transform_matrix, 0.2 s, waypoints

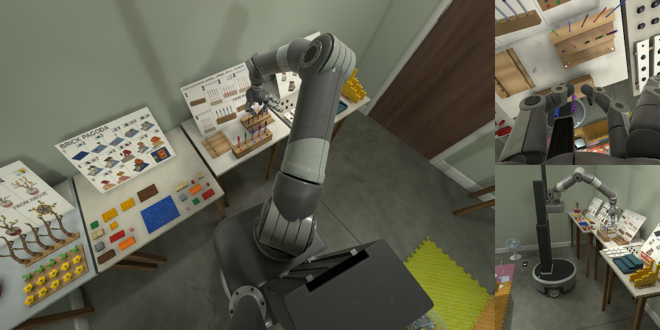R 671 -244 960, 6 -8 -99, -21 -97 7, 11, tips 0 -18 176, 30 122 159, 0 16 178, -30 122 159. Base. Head -25 60. Camera 1 128 1707, 45 -21 -87, -42 -91 0
matrix: 0.975 -0.213 0.058 0.671 -0.207 -0.975 -0.084 -0.244 0.075 0.070 -0.995 0.960; gripper: 0.011; thumb: 0.000 -0.018 0.176; index: 0.030 0.122 0.159; middle: 0.000 0.016 0.178; ring: -0.030 0.122 0.159
base: 0.000 0.000 0.000
head: -0.436 1.045

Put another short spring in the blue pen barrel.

matrix: 0.979 -0.187 0.079 0.689 -0.180 -0.980 -0.088 -0.274 0.093 0.072 -0.993 0.940; index: 0.030 0.125 0.157; ring: -0.030 0.125 0.156
base: 0.001 0.000 0.000
